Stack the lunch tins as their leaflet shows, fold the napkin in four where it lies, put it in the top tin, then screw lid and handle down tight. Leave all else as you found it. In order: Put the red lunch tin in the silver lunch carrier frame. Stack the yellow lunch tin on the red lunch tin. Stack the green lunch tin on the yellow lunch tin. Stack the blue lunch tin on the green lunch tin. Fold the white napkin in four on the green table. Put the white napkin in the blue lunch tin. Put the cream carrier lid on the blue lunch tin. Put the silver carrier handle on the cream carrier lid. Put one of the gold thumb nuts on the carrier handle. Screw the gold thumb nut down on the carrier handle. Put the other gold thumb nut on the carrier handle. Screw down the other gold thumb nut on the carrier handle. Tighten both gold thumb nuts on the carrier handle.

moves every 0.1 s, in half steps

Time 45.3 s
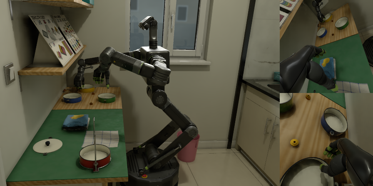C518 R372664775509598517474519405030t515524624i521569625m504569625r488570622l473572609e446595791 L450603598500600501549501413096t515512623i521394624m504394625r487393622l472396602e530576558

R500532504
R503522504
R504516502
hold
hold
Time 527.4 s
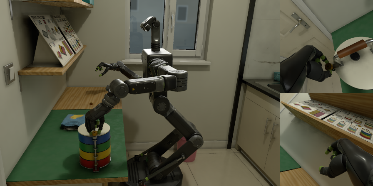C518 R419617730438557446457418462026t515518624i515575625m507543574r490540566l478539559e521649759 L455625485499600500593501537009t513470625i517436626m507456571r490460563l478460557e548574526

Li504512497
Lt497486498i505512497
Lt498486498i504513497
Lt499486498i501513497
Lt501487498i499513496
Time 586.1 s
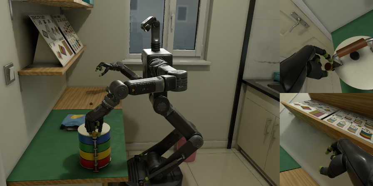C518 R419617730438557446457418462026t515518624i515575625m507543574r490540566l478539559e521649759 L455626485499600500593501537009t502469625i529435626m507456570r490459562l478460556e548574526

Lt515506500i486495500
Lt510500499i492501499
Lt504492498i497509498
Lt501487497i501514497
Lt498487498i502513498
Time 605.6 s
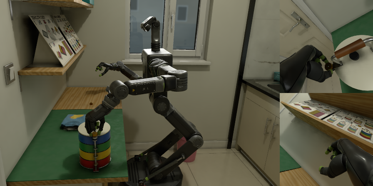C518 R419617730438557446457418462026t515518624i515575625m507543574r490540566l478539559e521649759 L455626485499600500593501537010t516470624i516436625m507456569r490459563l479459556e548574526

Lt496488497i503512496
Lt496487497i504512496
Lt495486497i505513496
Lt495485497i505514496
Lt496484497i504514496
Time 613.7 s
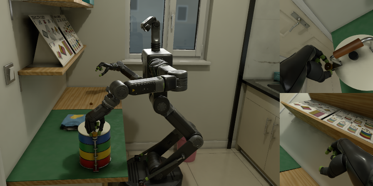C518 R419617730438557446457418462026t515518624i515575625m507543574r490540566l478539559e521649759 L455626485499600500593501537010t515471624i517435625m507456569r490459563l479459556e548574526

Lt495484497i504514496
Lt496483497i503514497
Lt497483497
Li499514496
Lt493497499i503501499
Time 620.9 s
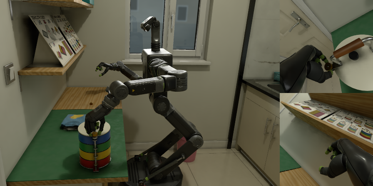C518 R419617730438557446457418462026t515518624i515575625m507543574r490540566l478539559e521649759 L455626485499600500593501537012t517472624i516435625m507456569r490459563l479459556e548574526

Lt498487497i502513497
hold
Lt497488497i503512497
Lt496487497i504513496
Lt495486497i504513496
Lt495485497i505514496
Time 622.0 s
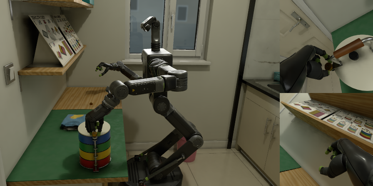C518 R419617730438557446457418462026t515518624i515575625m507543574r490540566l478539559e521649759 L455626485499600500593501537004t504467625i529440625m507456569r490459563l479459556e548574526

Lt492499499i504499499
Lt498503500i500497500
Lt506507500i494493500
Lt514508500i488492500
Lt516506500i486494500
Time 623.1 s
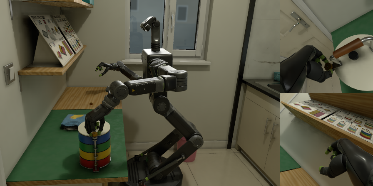C518 R419617730438557446457418462026t515518624i515575625m507543574r490540566l478539559e521649759 L455626485499600500593501537010t516471624i516435625m507456569r490459563l479459556e548574526

Li503512497
Lt497487497i504513497
Lt496486497
Li503513496
Lt496485497i503513496
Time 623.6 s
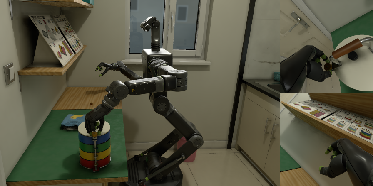C518 R419617730438557446457418462026t515518624i515575625m507543574r490540566l478539559e521649759 L455626486499600500593501537009t513470625i521437625m507456569r490459563l479459556e548574526

hold
L498500498
Lt492499499i502499500
Lt491501499i504496500
Lt494502499i502496500
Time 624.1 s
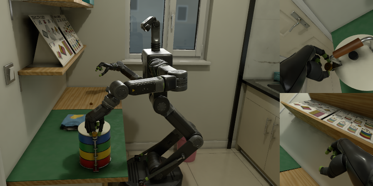C518 R419617730438557446457418462026t515518624i515575625m507543574r490540566l478539559e521649759 L455626485499600500593501537008t505470625i526437625m507456569r490459563l479459556e548574526

Lt502504500i498495500
Lt508505500i492496500
Lt511504500i489497500
Lt509501500i491500500
Lt505496499i496504499
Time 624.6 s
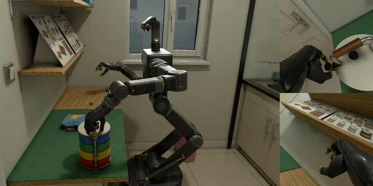C518 R419617730438557446457418462026t515518624i515575625m507543574r490540566l478539559e521649759 L455626485499600500593501537016t515475624i515432625m507456569r490459563l479459556e548574526

Lt502489498i500510498
Lt501486497i502514497
Lt498487497i502513497
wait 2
Lt498488497i503512497
hold
Lt497487497i503512497
Li503513496
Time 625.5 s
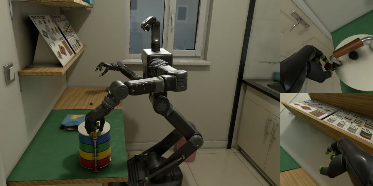C518 R419617730438557446457418462026t515518624i515575625m507543574r490540566l478539559e521649759 L455626485499600500593501537011t515471624i517435625m507456569r490459563l479459556e548574526

hold
Lt497486497
Lt497499500i502499500
Lt496502500i502496500
Lt497503499i502495500
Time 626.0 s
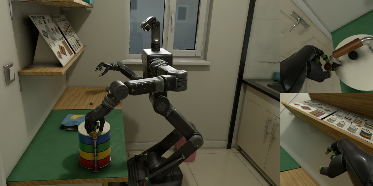C518 R419617730438557446457418462026t515518624i515575625m507543574r490540566l478539559e521649759 L455626485499600500593501537012t510472625i521434625m507456569r490459563l479459556e548574526

Lt500503499i500497500
Lt503503500i496498500
Lt506502500i494499500
Lt506501500i495499500
Lt504497500i497503500
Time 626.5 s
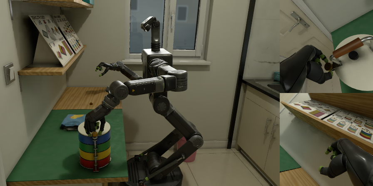C518 R419617730438557446457418462026t515518624i515575625m507543574r490540566l478539559e521649759 L455626485499600500593501537017t516475624i515431625m507456569r490459563l479459556e548574526

Lt502491499i500508499
Lt501486498i502513498
Lt497487497i502513497
Lt497488497
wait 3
Lt498488497i503512497
hold
Lt497488497
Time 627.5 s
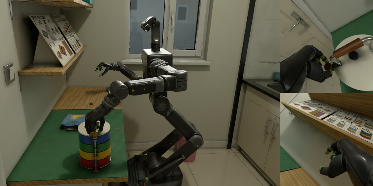C518 R419617730438557446457418462026t515518624i515575625m507543574r490540566l478539559e521649759 L455626485499600500593501537011t516471624i516435625m507456569r490459563l479459556e548574526

hold
Lt498499500i501501500
Lt498502500i501498500
Lt498504499i501496499
Li500497499
Lt501502500i499498500
Lt502501500i497499500
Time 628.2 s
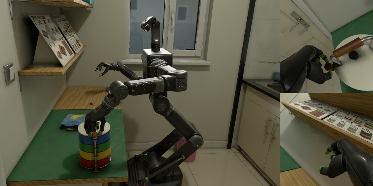C518 R419617730438557446457418462026t515518624i515575625m507543574r490540566l478539559e521649759 L455627485499600500593501537017t514475624i517431625m507456569r490459563l479459556e548574526

Lt503500500
Lt502498500i498502500
Lt502494499i500506499
Lt501488498i501512498
Lt501486497i502514497
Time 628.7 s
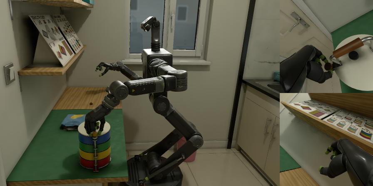C518 R419617730438557446457418462026t515518624i515575625m507543574r490540566l478539559e521649759 L455627485499600500593501537012t517472624i515435624m507456569r490459563l479459556e548574526

Lt498488498
hold
hold
Lt498488497
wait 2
Li503512497
Lt498488497
hold
Lt500501500i500499500
Lt500504500i500496500
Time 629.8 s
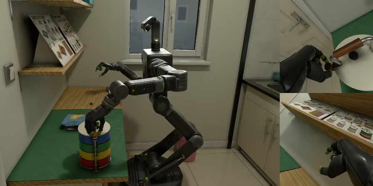C518 R419617730438557446457418462026t515518624i515575625m507543574r490540566l478539559e521649759 L455626485499600500593501537011t515471624i517435625m507456569r490459563l479459556e548574526

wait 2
Lt501501500i499499500
Li498499500
hold
Lt501496499i500504499
Lt501491498i501510498
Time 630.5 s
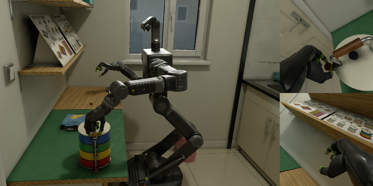C518 R419617730438557446457418462026t515518624i515575625m507543574r490540566l478539559e521649759 L455627485499600500593501537016t516474624i515431625m507456569r490459563l479459556e548574526

Lt501486497i502514497
Lt498487497i502513497
hold
hold
hold
Lt498488497
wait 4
Lt501488497i501511497
Lt501494499i501505499
Lt500502500i500498500
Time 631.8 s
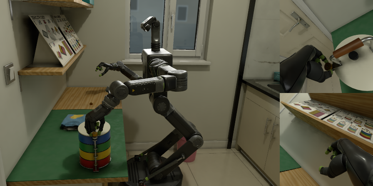C518 R419617730438557446457418462026t515518624i515575625m507543574r490540566l478539559e521649759 L455626485499600500593501537011t516471624i515435625m507456569r490459563l479459556e548574526

Lt500504500i500496500
hold
Lt499502500
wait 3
Lm499501504r500500502l500501502
Lr500501504l500502503
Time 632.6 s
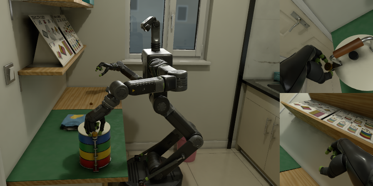C518 R419617730438557446457418462026t515518624i515575625m507543574r490540566l478539559e521649759 L455626485499600500593501537016t515475624i515431625m506456572r490459564l479460557e548574526

Lt500498500m499500504
Lt500495500i500503500m500500502
hold
Lt500496500
Lt500501500i500503501
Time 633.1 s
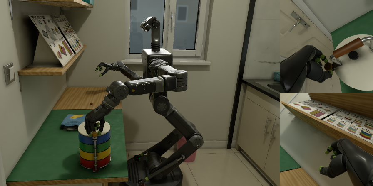C518 R419617730438557446457418462026t515518624i515575625m507543574r490540566l478539559e521649759 L455626485499600500593501537012t515472625i515433625m506457574r490460566l479461559e548574526

hold
Lt500498500i499500500
Lt500493498i500504498m500500499r500500499
Lt500489497i501508497m500500497r500500497l500500498
Lt500489497i501509498
Lm500500497r500500497l501500497
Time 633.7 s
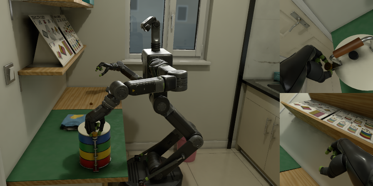C518 R419617730438557446457418462026t515518624i515575625m507543574r490540566l478539559e521649759 L455627485499600500593501537010t515471624i515435625m506457572r490460564l479461557e548574526

Lm500500497r500500497
Lt500493499i501505499m500500497r500500497l501500497
Lt500496499i501502499m500500497r500500497
Lm500500497r500499498l500499499
Ll499499500
Lr499498500l499499500
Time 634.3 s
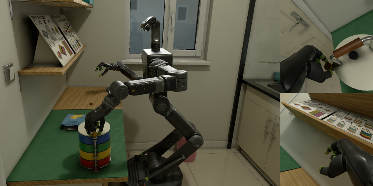C518 R419617730438557446457418462026t515518624i515575625m507543574r490540566l478539559e521649759 L455627485499600500593501537011t515472624i516434625m507456566r490459560l479460554e548574526

hold
Lm500500501
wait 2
Lt501493498i501507498r500500501l500500501
Lt500503500i500497500m500500502r500500502l500500502
Lt499505500i501495500m500500503r500500503
Lt494504500i506496500m500500503l500500502
Lt488499500i512501500m500500502r500500502
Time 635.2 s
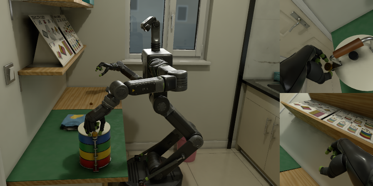C518 R419617730438557446457418462026t515518624i515575625m507543574r490540566l478539559e521649759 L455626485499600500593501537017t514475624i518430625m507457570r490458563l478460556e548574526

Lt484494500i514506500m500500502r500500502l501501502
Lt488491500i510508500
Lt496491500i503508500m500500502
Lt505489499i497510498r500500501l500500501
Lt509489499i493511497
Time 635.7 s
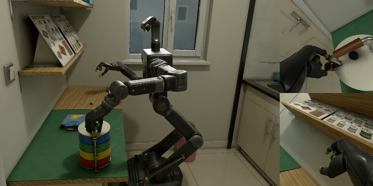C518 R419617730438557446457418462026t515518624i515575625m507543574r490540566l478539559e521649759 L455627485499600500593501537000t500464624i530441624m507457573r490458565l479461559e548574526

Lt510494500i495507498
Li495506498r500500501
Lt510495499m500499501l500500501
Lt511495498i494506497
Lt512495498i493506497
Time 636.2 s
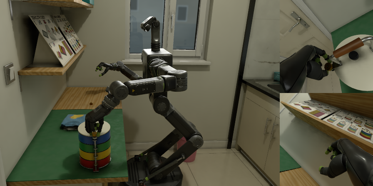C518 R419617730438557446457418462026t515518624i515575625m507543574r490540566l478539559e521649759 L455627485499600500593501537004t503466624i526439625m507456574r490458566l479461560e548574526

Lt513494498i493506497
Lt513493498i493507497
Lt512491497
Lt511490497i496509497
Lt506502500i497498500
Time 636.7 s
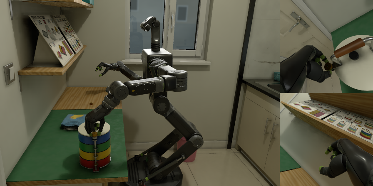C518 R419617730438557446457418462026t515518624i515575625m507543574r490540566l478539559e521649759 L455627485499600500593501537009t513470624i516436625m507456574r490458566l479461560e548574526

Lt504505500i498495500
Lt503506500i499494500
Lt498504500i503496500
Lt490500500i510499500r500500501
Lt484495500i515504500
